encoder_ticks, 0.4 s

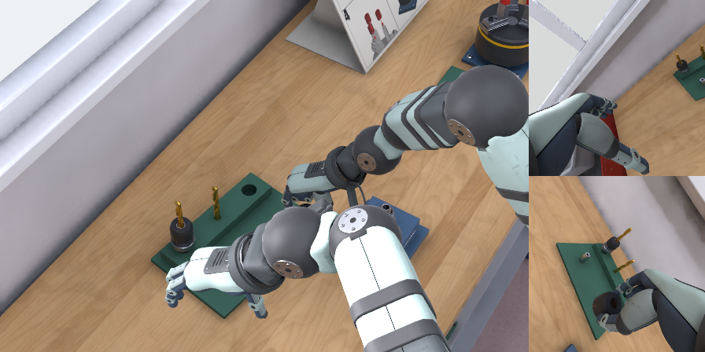R joints 142 4 -31 115 -30 8 -16, 508 -338 116, 1 0 -100, 100 0 1, 21, tips 13 16 104, 13 60 105, 6 37 53, -8 36 47. L joints 152 -2 58 84 60 -28 -4, 509 -18 347, 0 0 -100, -100 0 0, 81, tips 13 10 103, 18 -89 104, 3 -89 105, -11 -90 102. Torso joints 730. Base. Camera 258 470 1229, 23 -59 -77, -94 -35 -1
3658,2089,1695,3354,1712,2135,1863,21,13,16,104,13,60,105,6,37,53,-8,36,47,3781,2029,2713,3004,2734,1725,2002,81,13,10,103,18,-89,104,3,-89,105,-11,-90,102,730,0,0,2048

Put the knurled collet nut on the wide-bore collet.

3724,2122,1624,3420,1673,2115,1773,6,14,28,102,14,49,103,6,38,53,-8,36,47,3781,2030,2713,3004,2734,1726,2003,81,13,10,103,18,-89,104,3,-89,105,-11,-90,102,730,0,0,2048
